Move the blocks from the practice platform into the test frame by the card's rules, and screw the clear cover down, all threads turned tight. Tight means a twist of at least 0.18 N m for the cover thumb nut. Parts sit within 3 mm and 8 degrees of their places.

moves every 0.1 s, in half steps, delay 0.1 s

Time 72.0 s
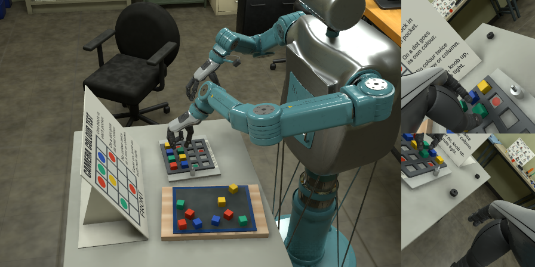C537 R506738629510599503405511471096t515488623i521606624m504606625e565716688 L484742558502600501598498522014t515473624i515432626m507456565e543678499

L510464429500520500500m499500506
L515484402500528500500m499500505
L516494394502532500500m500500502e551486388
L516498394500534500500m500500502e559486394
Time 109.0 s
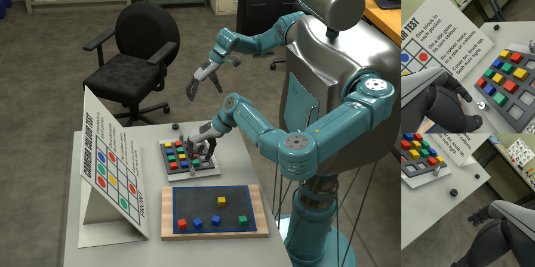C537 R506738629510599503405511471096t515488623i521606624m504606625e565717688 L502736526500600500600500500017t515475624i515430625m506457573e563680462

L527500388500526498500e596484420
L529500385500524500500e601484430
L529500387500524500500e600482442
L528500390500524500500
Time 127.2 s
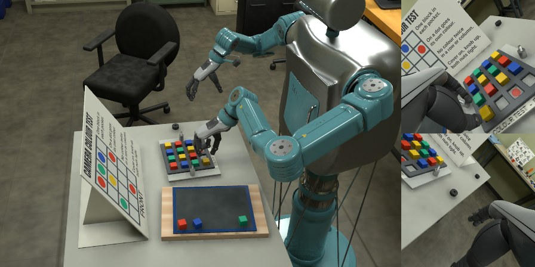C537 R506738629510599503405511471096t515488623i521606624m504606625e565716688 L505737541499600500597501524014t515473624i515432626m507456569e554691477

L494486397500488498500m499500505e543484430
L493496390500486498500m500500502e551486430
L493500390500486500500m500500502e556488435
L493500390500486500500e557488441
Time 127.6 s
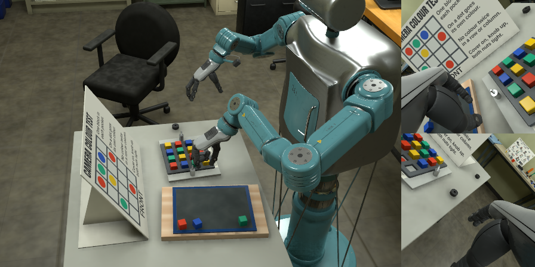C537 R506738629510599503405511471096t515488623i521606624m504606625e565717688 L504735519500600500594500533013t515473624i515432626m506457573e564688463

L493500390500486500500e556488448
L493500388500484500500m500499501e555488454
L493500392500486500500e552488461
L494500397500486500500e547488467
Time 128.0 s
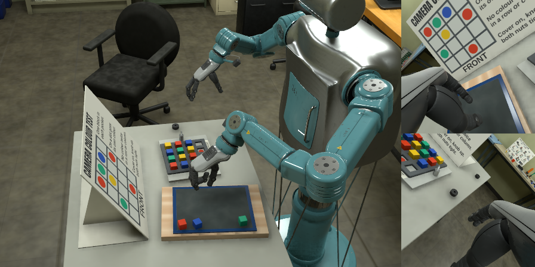C537 R506738629510599503405511471096t515488623i521606624m504606625e565717688 L503736495500600500590500543014t515473624i515432626m506457574e576685453

L492500408500488500500
L493498424500492500500
L497500446500496500500
L500500464
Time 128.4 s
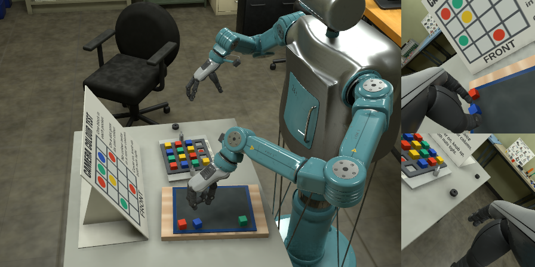C537 R506738629510599503405511471096t515488623i521606624m504606625e565717688 L501735479500600501587499549014t515473624i515433626m506456574e583684448

L499500480
L499500492
hold
hold
L493514495498502500500t500502500i500499500
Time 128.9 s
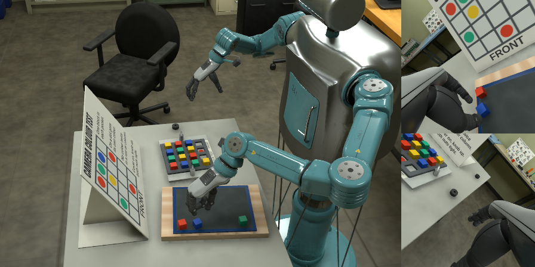C537 R506738629510599503405511471096t515488623i521606624m504606625e565717688 L501735476500600500587500549014t515473624i515433626m506456574e585683448

L484526491498504500500
L486534490500504500500
L491534493
L498530498
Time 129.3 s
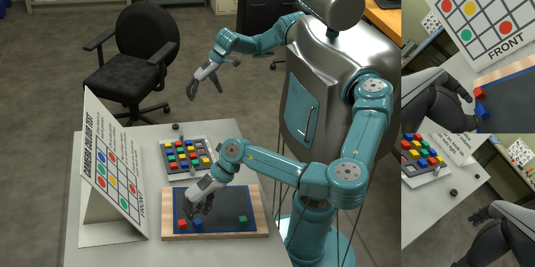C537 R506738629510599503405511471096t515488623i521606624m504606625e564717688 L499741474500600500588500547016t515475624i515432626m506456574e584686449

L500524500
L500512500
L500504500
hold
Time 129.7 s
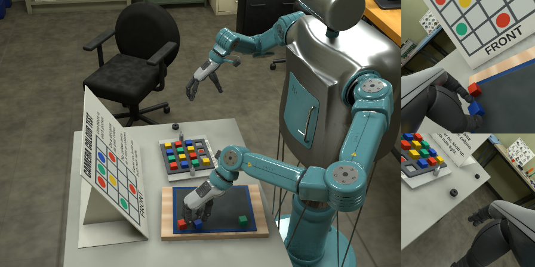C537 R506738629510599503405511471096t515488623i521606624m504606625e564717688 L499745474500600500588500547016t515475624i515432626m506456574e584688449

hold
Lt500495500i500507500
hold
Lt500495500i500507499
Lt500496500i501507499
Lt501497499
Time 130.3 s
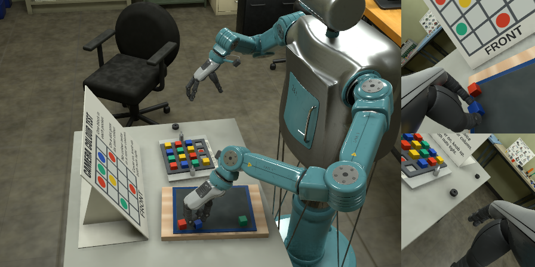C537 R506738629510599503405511471096t515488623i521606624m504606625e565717688 L499745474500600500588500547009t515471625i515438626m506456574e584688449

Lt501491497i502510497m500500497
Lt501486496i502514495
Lt501485496i502514495m500500497
L500494500t501484495i502514495m500500497
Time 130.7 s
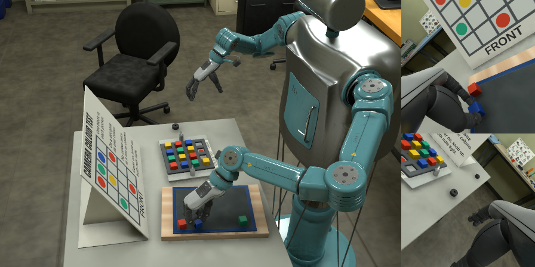C537 R506738629510599503405511471096t515488623i521606624m504606625e565717688 L499745474500600500588500547008t515471624i516440625m506456572e584688449

L500484500m500500497
L500468510500502500500m500500497
L501456528t502486496m500500497e488478502
L504458558500504500500
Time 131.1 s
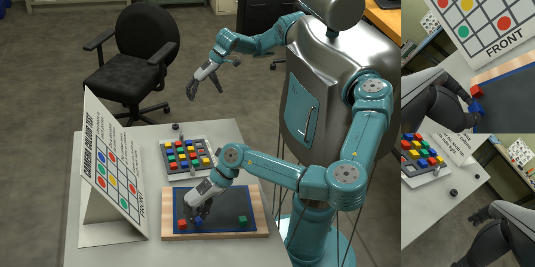C537 R506738629510599503405511471096t515488623i521606624m504606625e565717688 L499740476500600500589500546007t515470624i515440625m506456568e583685449

L505476588500508500500m500500497
L506492605500510500500
L507500610500512498500m500500497
L507500612500512498500e444508540
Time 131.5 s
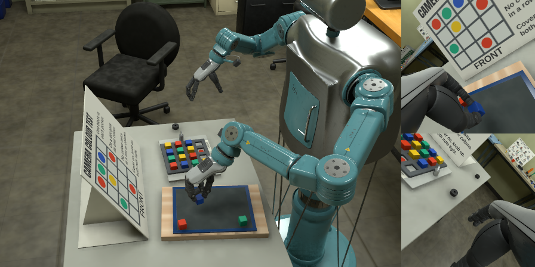C537 R506738629510599503405511471096t515488623i521606624m504606625e565716688 L500736494500600500591500541007t515470624i516440625m507456565e574686454

L507500612500512500500e443506546
L507500610500512500500e444508550
L507500610500512500500e445510556
L507500610502512500500e444510565
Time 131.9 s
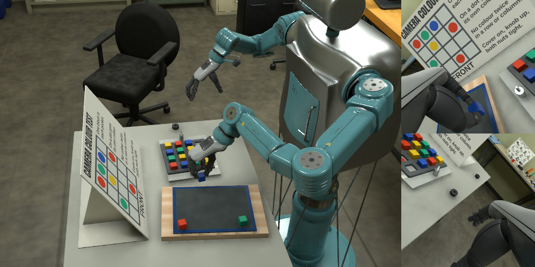C537 R506738629510599503405511471096t515488623i521606624m504606625e565717688 L502736518500600500595500533007t515470624i516440625m507456563e562688465

L505498611502512500500e447510570
L507502608500512500500e452510573
L508504604500510500500e458510576
L507512588500508500500e467512569
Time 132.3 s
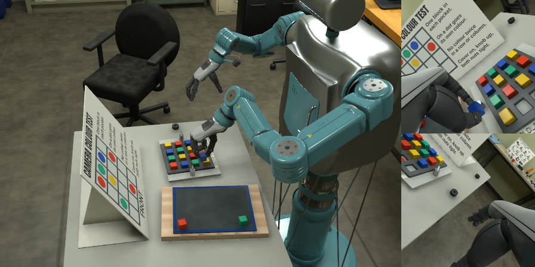C537 R506738629510599503405511471096t515488623i521606624m504606625e565716688 L503736541500600500597500524007t515470624i516440625m507456563e552690481

L503524566e479516552
L503530540
L501526516
L500516502
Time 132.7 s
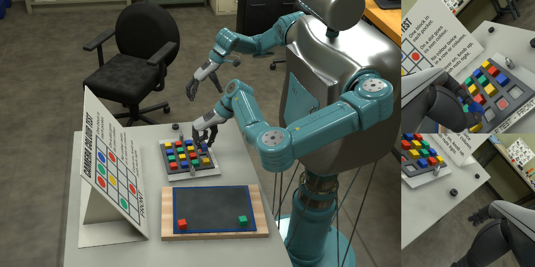C537 R506738629510599503405511471096t515488623i521606624m504606625e564717688 L504741554500600500598500522007t515470624i516440625m507456563e549693489

L500508500
hold
hold
hold
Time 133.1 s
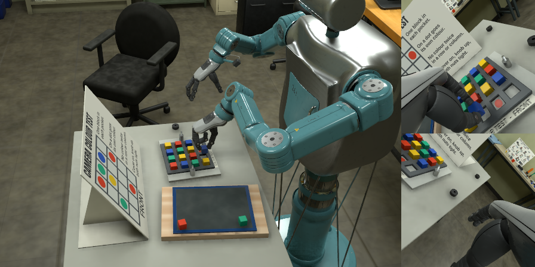C537 R506738629510599503405511471096t515488623i521606624m504606625e564717688 L504742554500600500598500522007t515470624i516440625m507456563e549694489

L500508500
L498516498
L498522498
L498520500
L498518500
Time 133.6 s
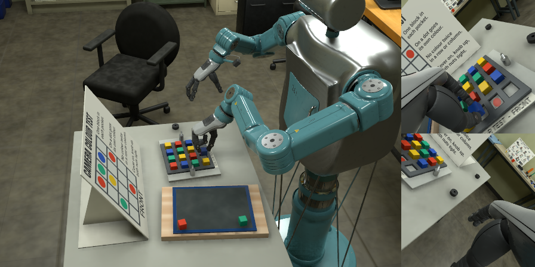C537 R506738629510599503405511471096t515488623i521606624m504606625e565717688 L503746554500600500598500522007t515470624i516440625m507456563e550696489

L500514500
L500508500
hold
hold
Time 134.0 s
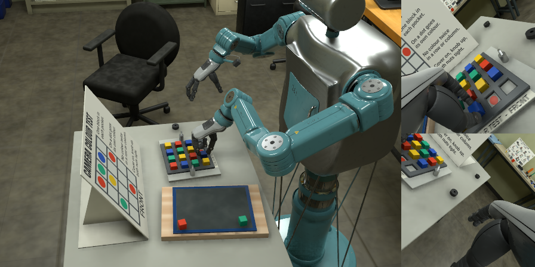C537 R506738629510599503405511471096t515488623i521606624m504606625e565717688 L503748554500600500598500522007t515470624i516440625m507456563e550697489

Lt501489497i502511497m500499499
Lt500496499i500504499m500499500
L502500500t500501500i500499500m500501500
Lt500502500m500501501
Lt500502500i500499500
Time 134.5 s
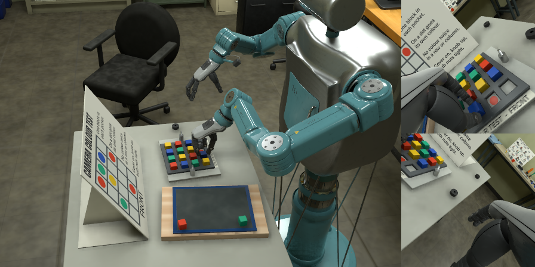C537 R506738629510599503405511471096t515488623i521606624m504606625e565717688 L503748554500600500598500522010t515472624i515438626m507456563e550697489

Lt500502500i500498500
Lt500502500i499497500
hold
Lt501500500i500496500m500500502
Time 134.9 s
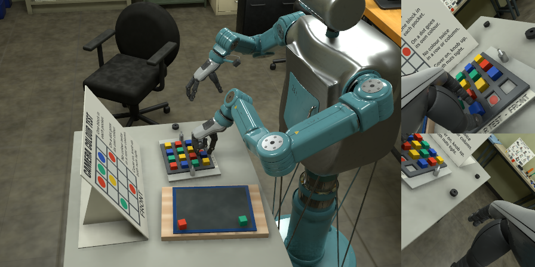C537 R506738629510599503405511471096t515488623i521606624m504606625e565717688 L503748554500600500598500522013t515474624i515436626m507456564e550697489

Lt500499500
Li500496500
Lt500499500i500496500
hold
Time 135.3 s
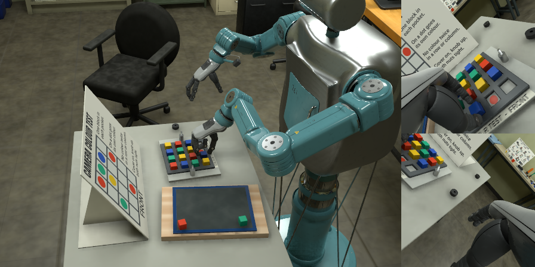C537 R506738629510599503405511471096t515488623i521606624m504606625e565717688 L504748554500600500598500522013t515473624i515435625m507456566e550697489

L500500500i499495500
hold
L500498500
L500494500
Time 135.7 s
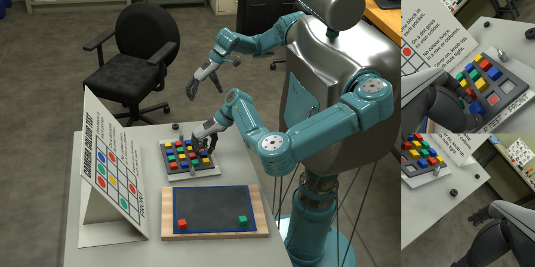C537 R506738629510599503405511471096t515488623i521606624m504606625e565717688 L504748554500600500598500522013t515473624i515433625m507456566e550697489

L500486500i500497501
L500474498i500499501
L498456490i500502500m500501504
L496444474i500503500m500500506e498464478
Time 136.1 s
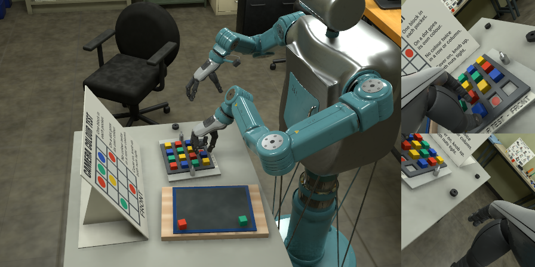C537 R506738629510599503405511471096t515488623i521606624m504606625e564717688 L504744553500600500598500522015t515473624i515430626m507456566e550694488

L490456441500498500500m500500506e512466451
L485476411500496500500m500500504e528478430
L483492393i500501500e541488422
L483496391500496500500m499500502e548488425
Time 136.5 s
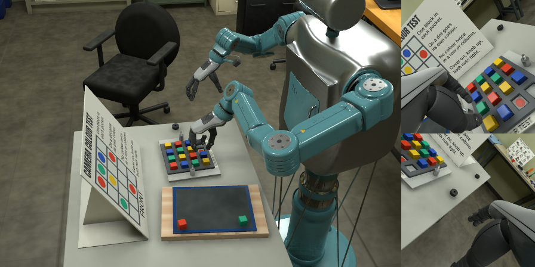C537 R506738629510599503405511471096t515488623i521606624m504606625e565717688 L501736539500600500597500524013t515473624i515432626m507457573e555689475

L483500391500496500500e551488430
L483500391500496500500e552488436
L483500391500496500500e551488444
L481500392500494500500e550488451
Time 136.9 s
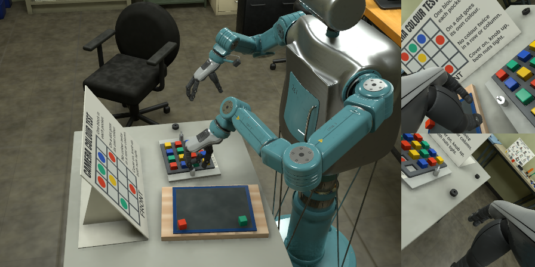C537 R506738629510599503405511471096t515488623i521606624m504606625e565717688 L498736516500600500596500526013t515473624i515433626m506457574e566686461

L483500391e547488457
L483500391500496500500e546488462
L484500395500496500500
L485500403500496500500
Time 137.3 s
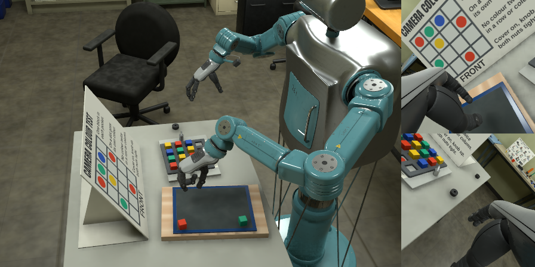C537 R506738629510599503405511471096t515488623i521606624m504606625e565717688 L494736493500600500596500529013t515473624i515433626m506457574e576684453

L488500421
L489500437
L492500457498498502500
L495500472
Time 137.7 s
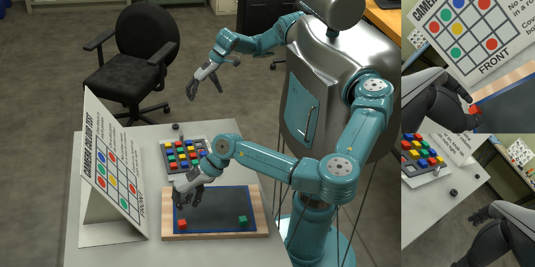C537 R506738629510599503405511471096t515488623i521606624m504606625e565717688 L491735477500600500595500531013t515473624i515433626m506457574e580683450

hold
L499500496
hold
hold
L491512497t500503500i500498500
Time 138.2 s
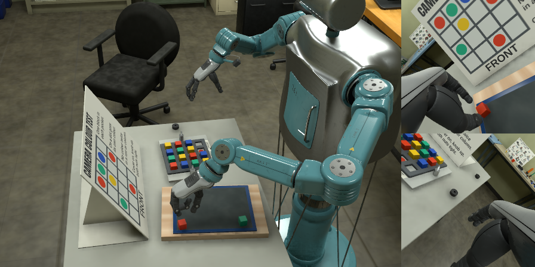C537 R506738629510599503405511471096t515488623i521606624m504606625e565717688 L491736475500600500595501531013t515473624i515433626m506457574e580683450

L483526495
L485534495
L491536497
L498530498500502500500
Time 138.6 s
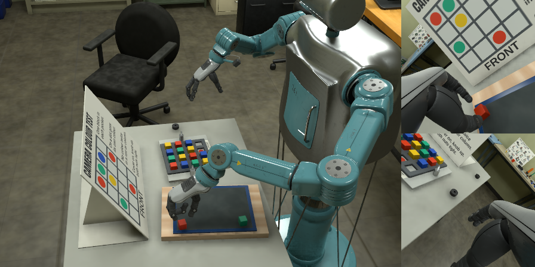C537 R506738629510599503405511471096t515488623i521606624m504606625e565717688 L488741474500600500595500531017t515476624i515431626m506457574e579686452

L500522500
L500514500
hold
hold
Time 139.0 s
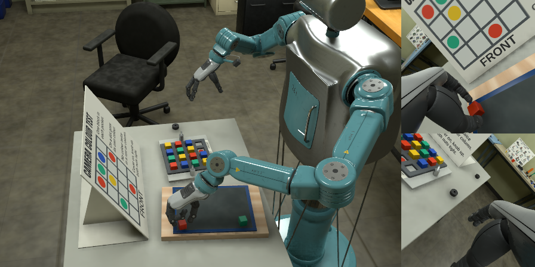C537 R506738629510599503405511471096t515488623i521606624m504606625e565717688 L488745474500600500595500531017t515476624i515431626m506457574e578688452

hold
Lt500495500i500506500
hold
Lt500495500i500506500
Lt500496500i501507500
